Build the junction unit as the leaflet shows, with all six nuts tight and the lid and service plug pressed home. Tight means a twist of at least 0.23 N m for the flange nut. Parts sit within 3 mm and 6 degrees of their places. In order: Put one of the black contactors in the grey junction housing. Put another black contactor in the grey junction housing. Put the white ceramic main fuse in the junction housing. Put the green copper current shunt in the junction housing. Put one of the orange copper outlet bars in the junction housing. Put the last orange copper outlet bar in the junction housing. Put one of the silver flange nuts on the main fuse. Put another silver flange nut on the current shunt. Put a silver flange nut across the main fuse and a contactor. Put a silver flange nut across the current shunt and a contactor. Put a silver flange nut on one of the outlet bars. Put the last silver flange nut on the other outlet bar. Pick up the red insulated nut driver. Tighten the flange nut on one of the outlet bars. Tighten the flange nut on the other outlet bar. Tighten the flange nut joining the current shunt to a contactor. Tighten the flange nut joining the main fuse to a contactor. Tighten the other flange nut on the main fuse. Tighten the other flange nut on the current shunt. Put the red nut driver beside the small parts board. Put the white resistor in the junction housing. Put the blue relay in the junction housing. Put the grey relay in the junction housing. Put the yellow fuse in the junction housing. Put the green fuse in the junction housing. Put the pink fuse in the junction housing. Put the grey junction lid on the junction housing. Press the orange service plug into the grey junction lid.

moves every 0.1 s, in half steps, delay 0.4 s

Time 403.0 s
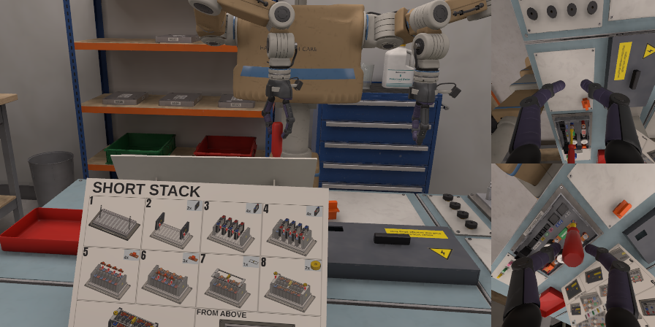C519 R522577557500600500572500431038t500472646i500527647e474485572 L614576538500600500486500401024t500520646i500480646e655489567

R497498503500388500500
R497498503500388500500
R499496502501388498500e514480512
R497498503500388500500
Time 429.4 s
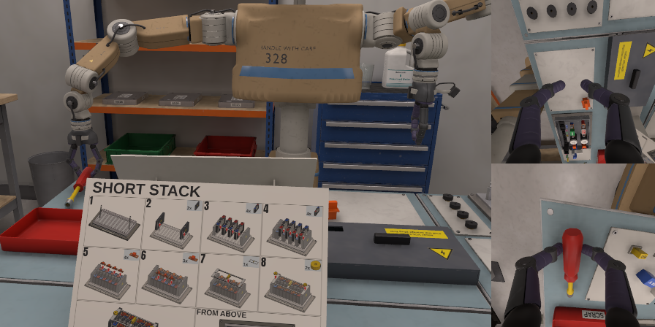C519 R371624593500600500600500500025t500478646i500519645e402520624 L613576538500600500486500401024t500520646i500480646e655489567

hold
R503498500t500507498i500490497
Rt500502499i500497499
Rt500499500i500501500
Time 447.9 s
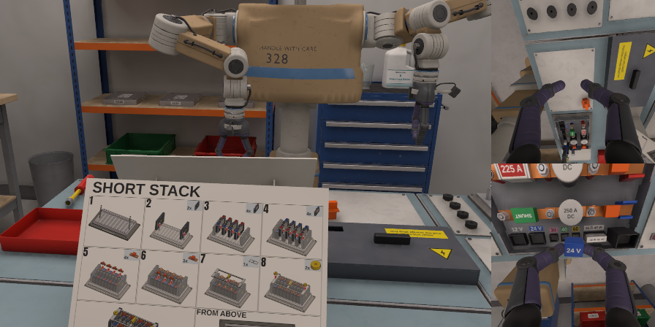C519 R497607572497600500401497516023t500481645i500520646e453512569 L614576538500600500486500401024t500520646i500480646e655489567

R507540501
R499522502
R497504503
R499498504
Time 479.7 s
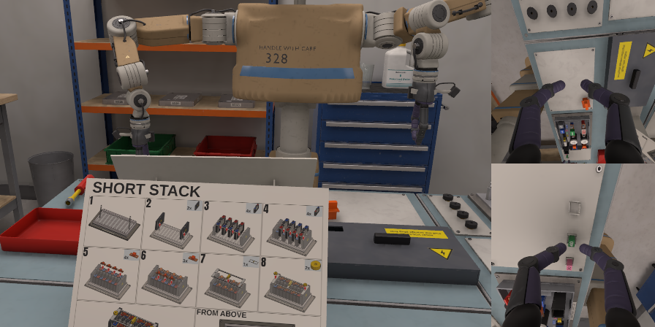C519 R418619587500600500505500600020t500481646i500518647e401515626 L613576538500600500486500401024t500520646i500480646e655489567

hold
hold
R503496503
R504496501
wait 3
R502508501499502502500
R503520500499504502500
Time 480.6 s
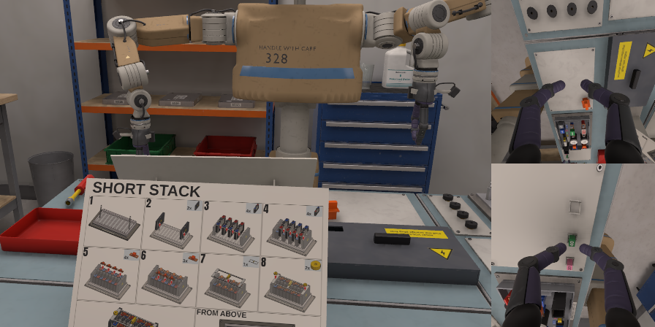C519 R419619587500600500505500600020t500481646i500518647e401515625 L613576538500600500486500401024t500520646i500480646e655489567

R503524500500506500500
R501520498
R500510500
R502502504
hold
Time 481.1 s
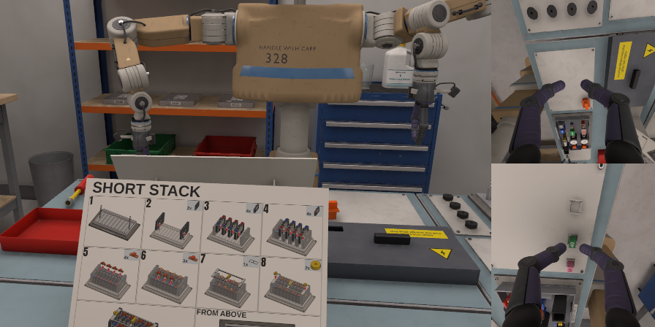C519 R419622587500600500507500600020t500481646i500518647e402517623 L613576538500600500486500401024t500520646i500480646e655489567

hold
Rt500505500i500495500
R500498500
Rt500505500i500495500
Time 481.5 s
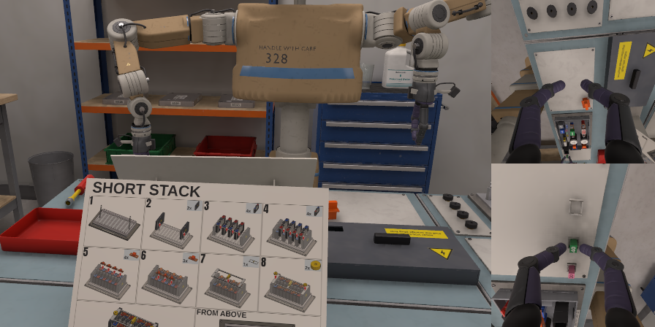C519 R419625587500600500508500600020t500481646i500518647e402518623 L613576538500600500486500401024t500520646i500480646e655489567

R502498501t500505500i500495500
Rt500505500i500495500
R502494501t500505498i500492497
R502476501t500516492i500475487
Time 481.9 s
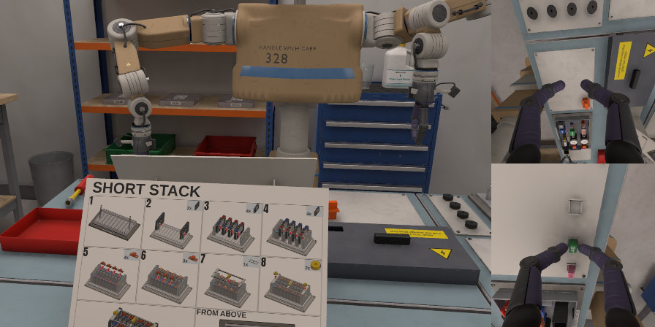C519 R419625586500600500508500600012t500485646i500514647e402518623 L613576538500600500486500401024t500520646i500480646e655489567

R503452503t500526484i500461473
R514426502500502500500t500529482i500458470
R531414497t500529482i500458470
R569434492t500528483
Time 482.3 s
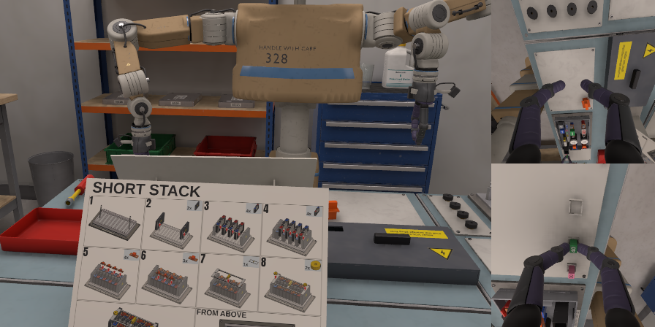C519 R419624586500600500508500600008t500488646i500512647e402517623 L613576538500600500486500401024t500520646i500480646e655489567

R607466487503500500500
R625488484506500499500
R628496484e551500379
R632498485e568500375
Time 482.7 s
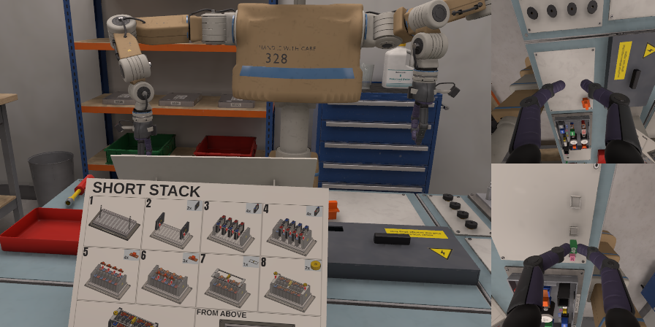C519 R423609586500600499509501600005t500490645i500511646e401513625 L613576539500600500486500401024t500520646i500480646e655489567

R632496485503502500500e581502378
R627496486e598508389
R628498484e606508401
R628500484503500497500e616496414
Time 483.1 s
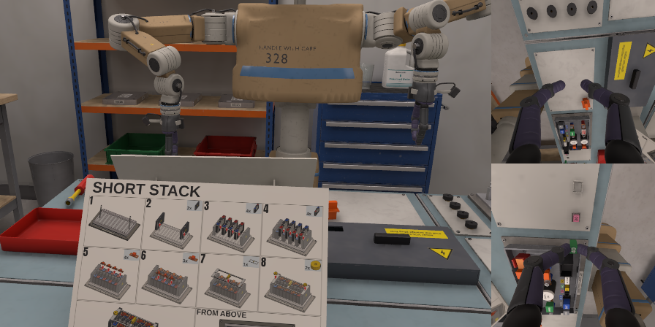C519 R450607581500600501509499600005t500490645i500511646e412513600 L613576538500600500486500401024t500520646i500480646e655489566

R618504486e613494433
R589522491501500498500e590516458
R555540496e556534479
R525544498
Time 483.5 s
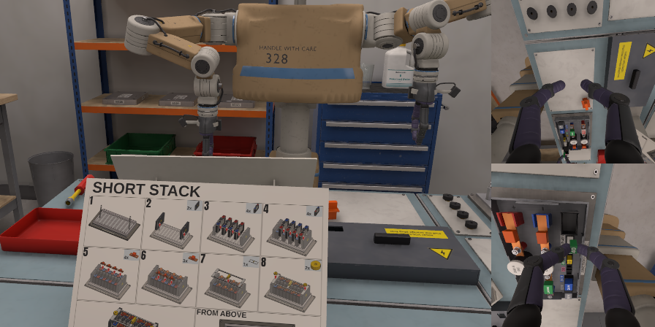C519 R478607577500600503510497599005t500490645i500511646e435513577 L613576538500600500486500401024t500520646i500480646e655489567

R504538501
R497520503
hold
hold
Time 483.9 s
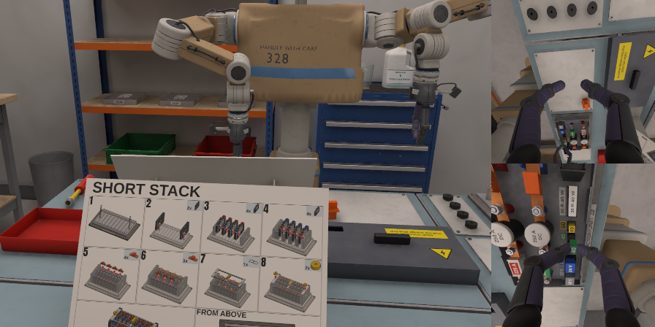C519 R495614575500600504510496599005t500490645i500511646e449519571 L614576538500600500486500401024t500520646i500480646e655489567

hold
hold
hold
R496498502
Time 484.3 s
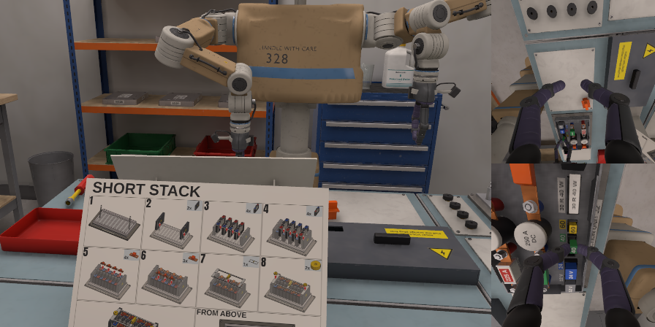C519 R495618575500600504510496599005t500490645i500511646e449521571 L614576538500600500486500401024t500520646i500480646e655489567

hold
R496498502
hold
hold
hold
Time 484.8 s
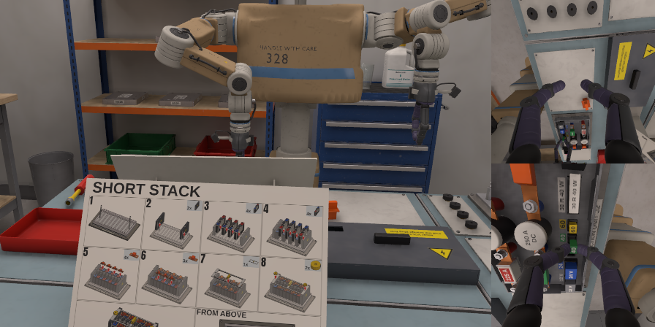C519 R495618575501600504510496599005t500490645i500511646e449521571 L614576538500600500486500401024t500520646i500480646e655489567

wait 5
R499500502500504500500
R499502502502506501500
R499504502
R499506502
R499508502
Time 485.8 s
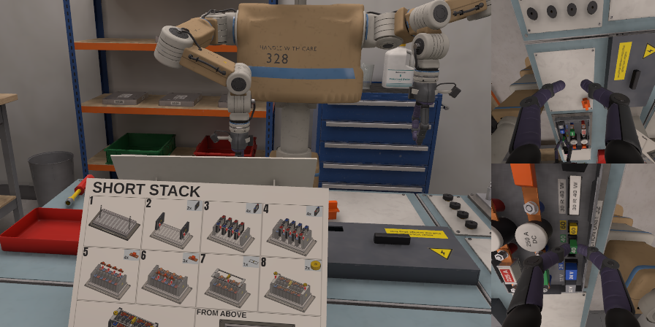C519 R495618575501600504510496599005t500490645i500511646e449521571 L614576538500600500486500401024t500520646i500480646e655489567

R497508503
R497506503
R497508503
R497510503
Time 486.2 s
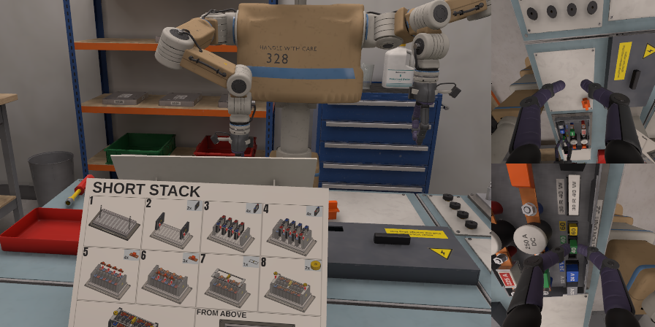C519 R495619575500600505513495599005t500490645i500511646e449522571 L614576538500600500486500401024t500520646i500480646e655489567

R497510503
R497512503
R497512503
R496512505t500526485i500458470
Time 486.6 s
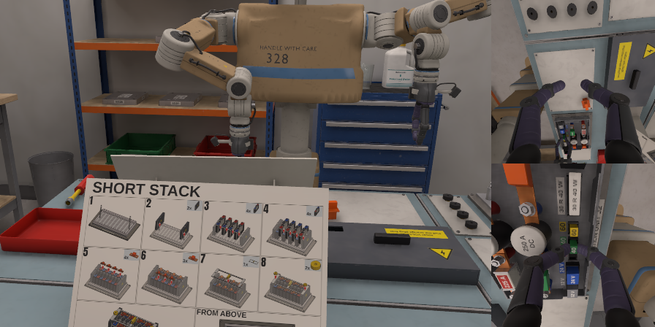C519 R495621574500600505513495599005t500490645i500511646e450523572 L614576538500600500486500401024t500520646i500480646e655489567

R497512503
hold
hold
R496502505
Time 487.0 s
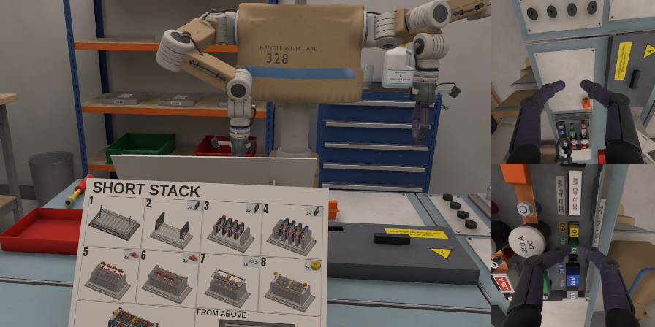C519 R495622574500600505513495599005t500490644i500512646e450524572 L614576538500600500486500401024t500520646i500480646e655489566

R496498505
R497496503
R497494503
Rt500527484i500458469
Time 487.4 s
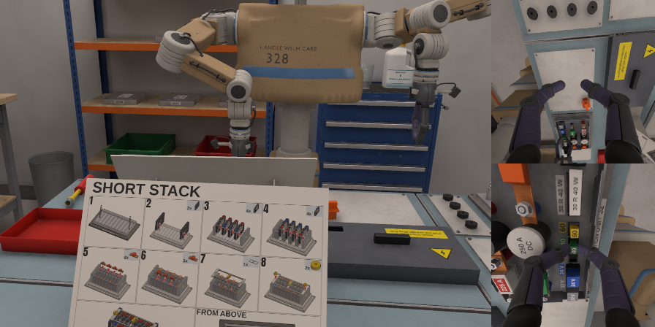C519 R495622574500600505513495599005t500490644i500511646e450524572 L614576538500600500486500401024t500520646i500480646e655489566

hold
hold
R497498503t500515493i500476487
Rt500500501i500499500
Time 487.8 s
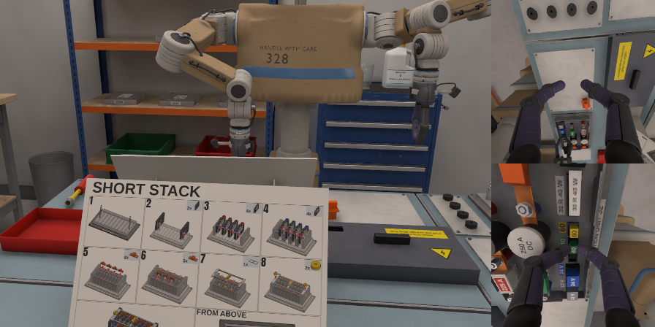C519 R495622575500600505513495599005t500490645i500511646e450524572 L614576538500600500486500401024t500520646i500480646e655489567

R497498503t500498500i500502500
R497500503t500497500i500503500
Rt500498499
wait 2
Ri500501500
R499494502t500497501i500503500
R499476502t500496501
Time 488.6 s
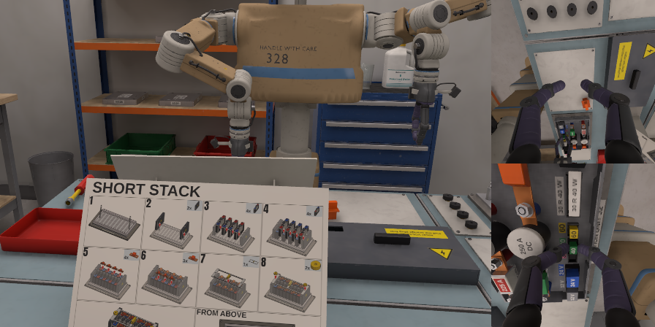C519 R495622575500600505513495599012t500486645i500515646e450524572 L614576538500600500486500401024t500520646i500480646e655489567

R495456503
R476438506
R453432510i500501500
R416454516498498499500
R388484522e394476558
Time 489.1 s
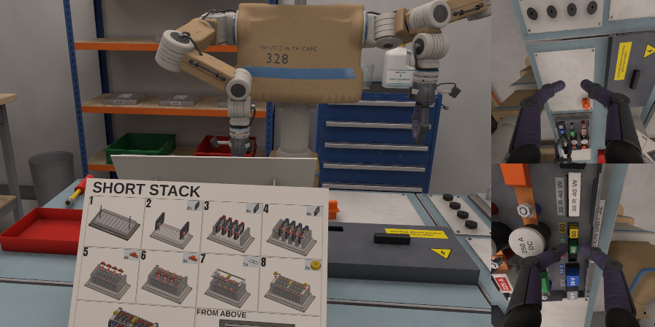C519 R495619575500600505513495599017t500483646i500517646e449521572 L614576538500600500486500401024t500520646i500480646e655489567

R376496524499500502500
R377498523497500500500
R377498523497498500500
R377498523
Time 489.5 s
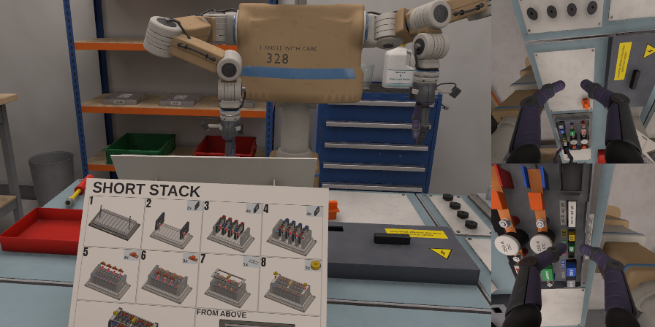C519 R481608577501600503512497599019t500482646i500518646e431513580 L614576538500600500486500401024t500520646i500480646e655489567

R380502522497500503500
R392510520496500502500
R424526513
R457540508
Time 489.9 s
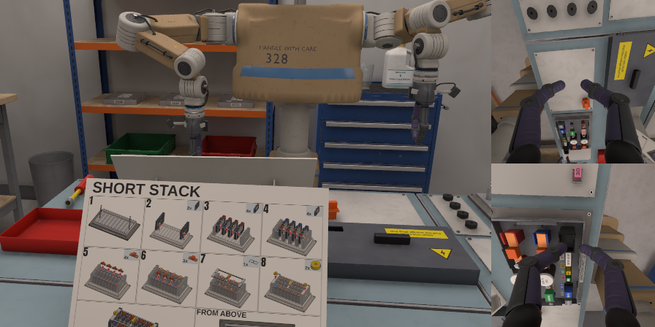C519 R455608581501600502511498599020t500482646i500518646e410511602 L613576538500600500486500401024t500520646i500480646e655489567

R483536504
R497526503
R503516503
R502508501
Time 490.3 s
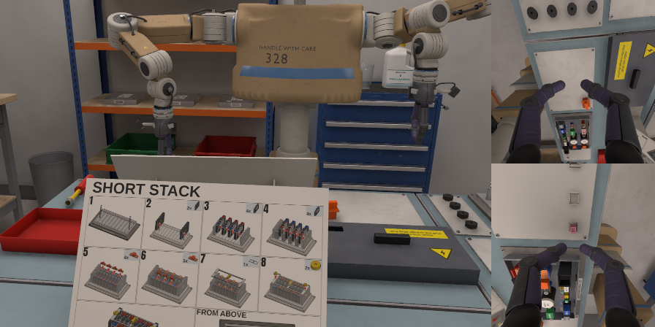C519 R435613585501600500511500599020t500482646i500518646e403514617 L613576539500600500486500401024t500520646i500480646e655489567

R500504503
hold
hold
hold
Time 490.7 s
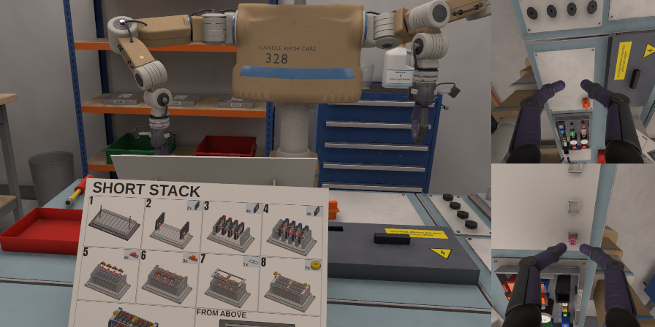C519 R433618585500600500511500599020t500482646i500518646e404516616 L613576538500600500486500401024t500520646i500480646e655489567

hold
R503498503
R504498501
R504496501
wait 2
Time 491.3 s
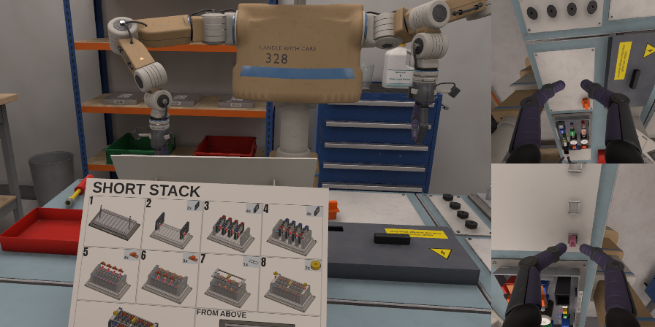C519 R433619585500600500511500599020t500482646i500518646e404516616 L613576538500600500486500401024t500520646i500480646e655489567

hold
R502510501500496500500
R502522501500494500500
R502524501500494500500
R500520503500494500500
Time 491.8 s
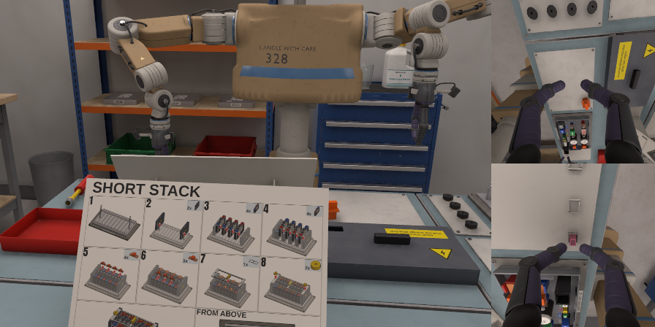C519 R434619585500600500511500599020t500482646i500518646e404516616 L613576538500600500486500401024t500520646i500480646e655489567

R500510503
hold
hold
R502498501t500505500i500495500
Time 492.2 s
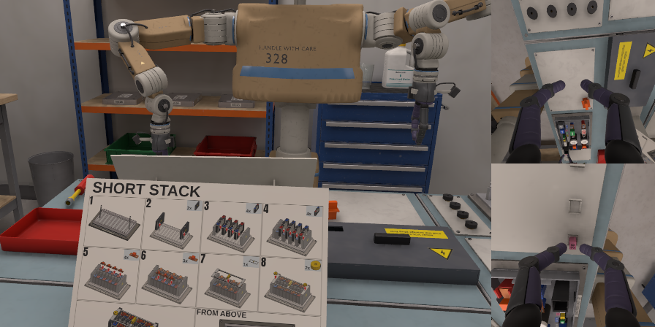C519 R434624585500600500507500600020t500482646i500518646e405519614 L613576538500600500486500401024t500520646i500480646e655489567

hold
Rt500505500
R502498501t500505500i500495500
Rt500505500i500495500
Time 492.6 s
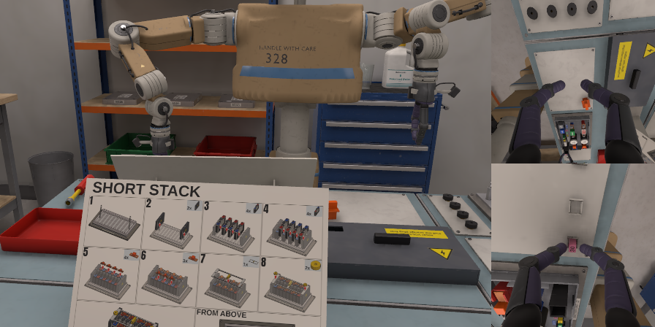C519 R434625585500600500506500600018t500483646i500517646e405519614 L613576538500600500486500401024t500520646i500480646e655489567

R502494501t500505498i500492497
R500474503t500516491i500476487
R504450501t500526484i500462474
R518424500t500529482i500459471
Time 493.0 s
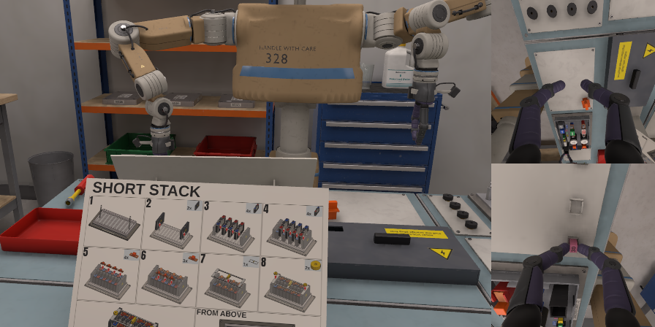C519 R434625585500600500506500600009t500488647i500513647e405519614 L613576538500600500486500401024t500520646i500480646e655489567

R539412496
R579436490502502501500
R615474484504502501500
R633492481506502499500
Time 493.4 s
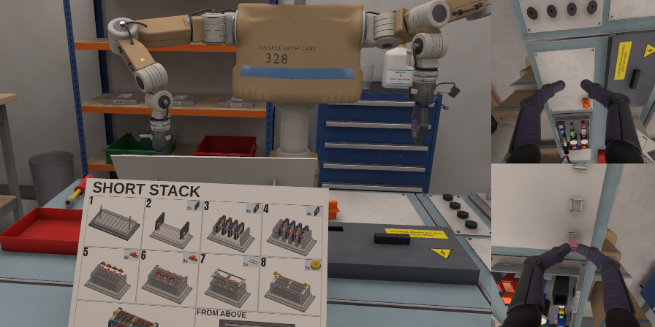C519 R435615585500600500506500600005t500490645i500511646e404515616 L613576538500600500486500401024t500520646i500480646e655489567

R638496482e602504371
R638496485503502500500e613500383
R636496483
R633498484501504498500e629502420
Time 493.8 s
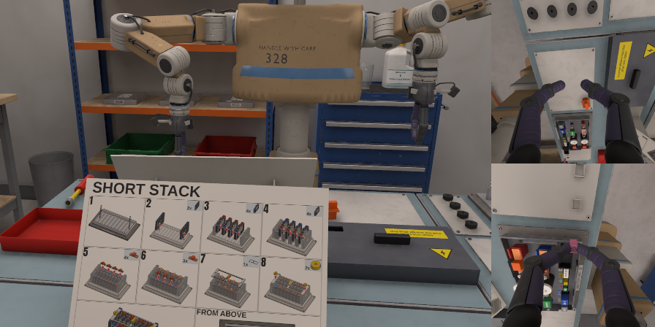C519 R457607581500600501507499600005t500490645i500511646e413513597 L613576538500600500486500401024t500520646i500480646e655489566

R625502484e629494439
R598520488501502498500e602512462
R566540493501500498500e568530481
R531548497
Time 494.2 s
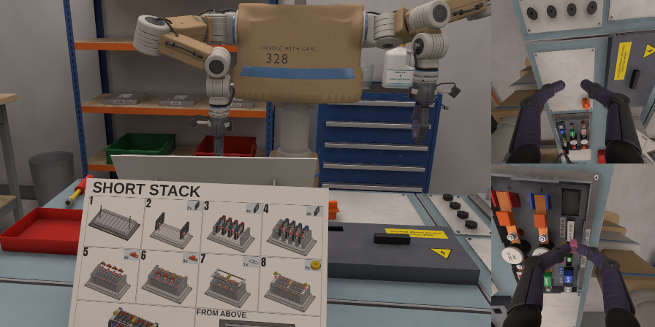C519 R486607576500600503509497600005t500490645i500511646e440513575 L613576538500600500486500401024t500520646i500480646e655489567

R507540501
R497522503
hold
R499498502
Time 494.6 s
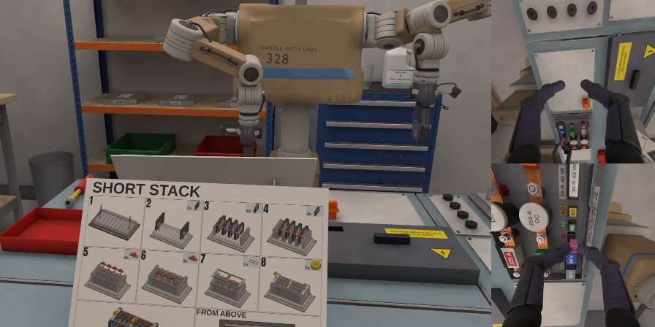C519 R502614574500600504510496599005t500490645i500511646e457518569 L614576538500600500486500401024t500520646i500480646e655489567

hold
hold
hold
R496498502
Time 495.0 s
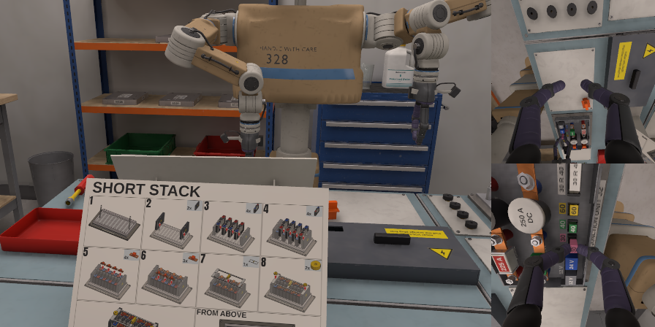C519 R502618574500600504510496599005t500490645i500511646e457520569 L614576538500600500486500401024t500520646i500480646e655489567

R495498503
hold
hold
hold
hold
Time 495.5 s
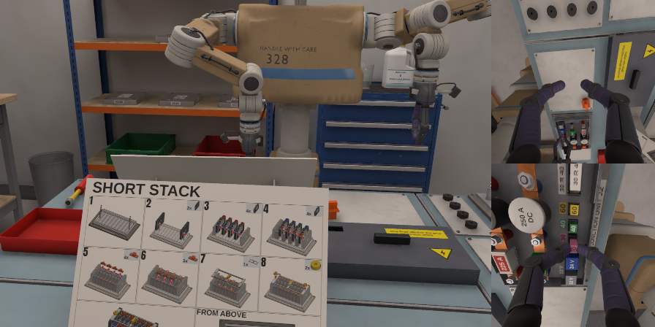C519 R502618574500600504510496599005t500490645i500511646e457520569 L614576538500600500486500401024t500520646i500480646e655489567

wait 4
R499500502
R500502500501498498500
R500504500
R499506502
R497508503
R497508503
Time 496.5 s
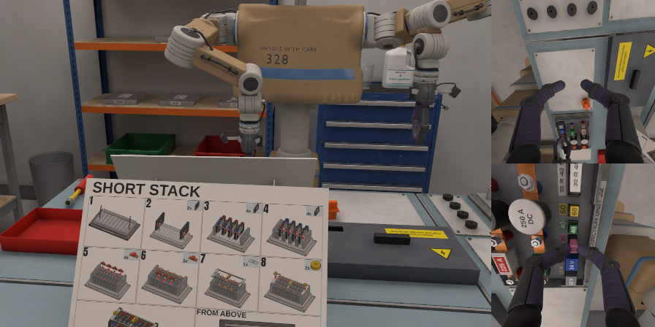C519 R502618574500600504509496599005t500490645i500511646e456521569 L614576538500600500486500401024t500520646i500480646e655489567

R499508502
R497508503
R497508503
R497510503
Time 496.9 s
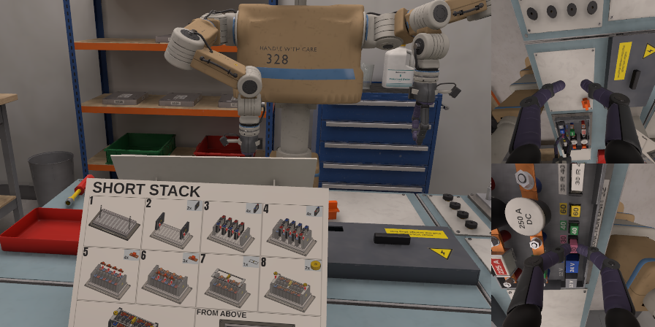C519 R502620574501600505509495599005t500490645i500512646e456522569 L614576538500600500486500401024t500520646i500480646e655489567

R497512503
R497512503
R496514505
R497512503
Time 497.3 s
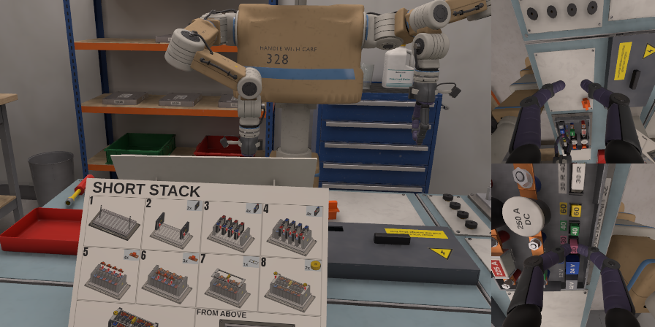C519 R502621574501600505509495599005t500490645i500512646e457523569 L614576538500600500486500401024t500520646i500480646e655489567

R497508503
hold
hold
R497502503
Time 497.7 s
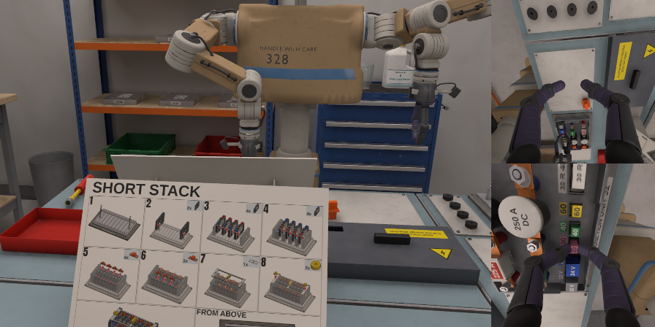C519 R502622574501600505509495599005t500491644i500512645e457524570 L614576538500600500486500401024t500520646i500480646e655489567

R497498503
R497496503
R497494503
R497494503
Rt500527484i500459471
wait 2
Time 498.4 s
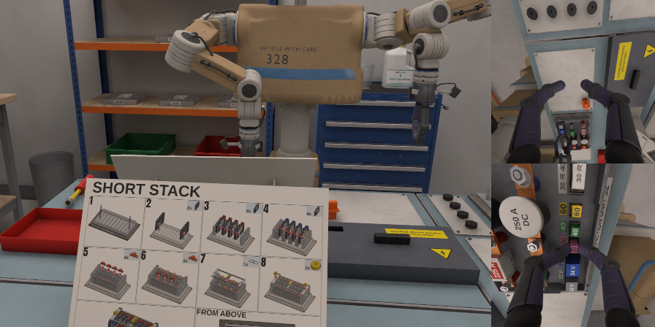C519 R502622574501600505509495599005t500490645i500512646e457523570 L614576538500600500486500401024t500520646i500480646e655489567

R497498503t500515493i500477488
Rt500501500i500499500
Rt500498500i500502500
R497500503t500498500i500502500
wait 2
Rt500500499
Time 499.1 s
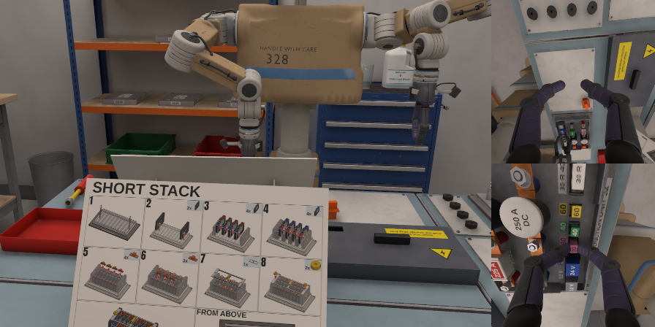C519 R502622574501600505509495599009t500488646i500513646e456523570 L614576538500600500486500401024t500520646i500480646e655489567

hold
R500494503 L499500504500498500500
R499474502 L495516512500488500500t500496499i500506498
R497448503 L495534522500476500500t500501500i500500501
R492418501 L494554532500464500500t500495499i500508498
R478402498t500498501i500501500 L493566536500456500500t500502501i500498501
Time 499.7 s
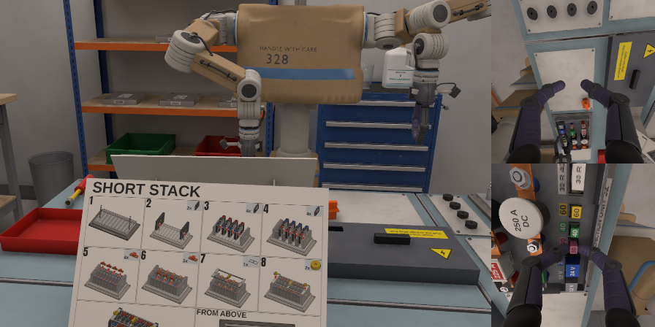C519 R502622574501600505509495599011t500487645i500514646e457523570 L614576538500600500486500401024t500520646i500480646e655489567

R446404489499502502500 L493558530499460502500t500501501
R414418481t500497501e421424533 L494540523499472502500
R394430477499502502500e411420548 L496518515498486499500
R386438475500504500500e410434561
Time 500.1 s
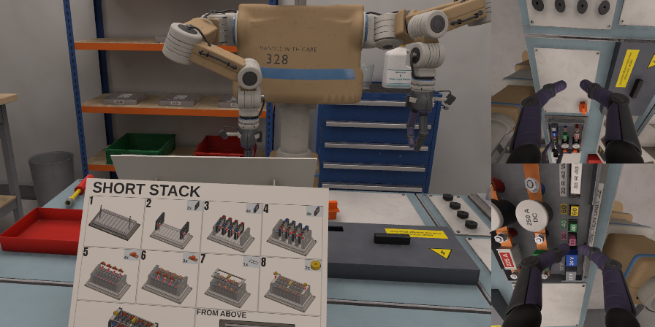C519 R501609574501600504509496600011t500487645i500514646e452512570 L613586543500600500507500400018t500518645i500484646e656496565

R383440475500504500500
R386442475497502500500
R391444477496502502500
R402450481e459466559
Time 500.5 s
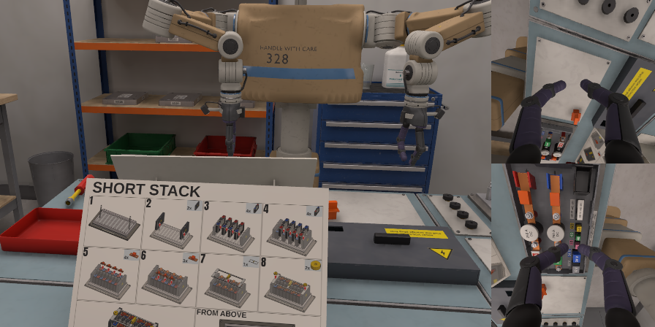C519 R482592569500600502511498599015t500484646i500515646e433496580 L612593547500600500525500403022t500520646i500481646e656499564

R425460484499502502500e480468540
R451472487 L502498501
R477486496
R493494499
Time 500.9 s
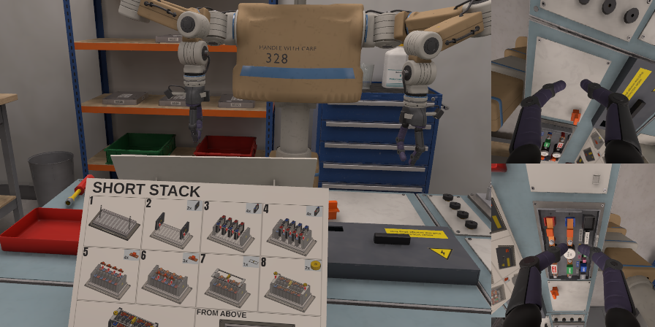C519 R458580564501600500513499599015t500484646i500515646e418490596 L612593547500600500524500403023t500520646i500481646e656499564

hold
hold
hold
hold
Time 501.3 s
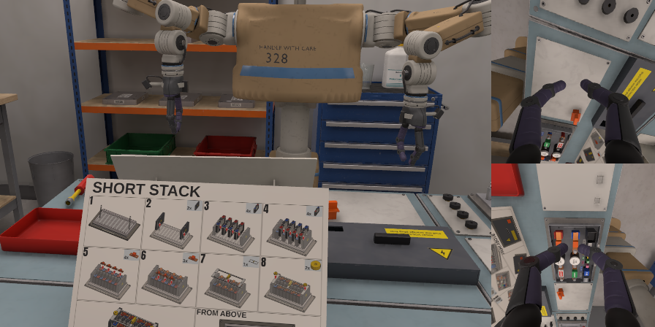C519 R449576562501600500513500599015t500484646i500515646e416487600 L612593546500600500524500403023t500520646i500481646e656499564

hold
R503498503
hold
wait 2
B501499496
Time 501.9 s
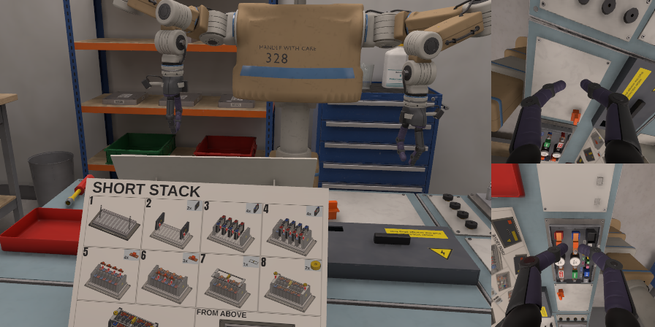C519 R449576562500600500513500599015t500484646i500515646e416487600 L612593547500600500524500403023t500520646i500481646e656499564

B502493484
B505484467
L495496503500500500500 B507476452
B508471441
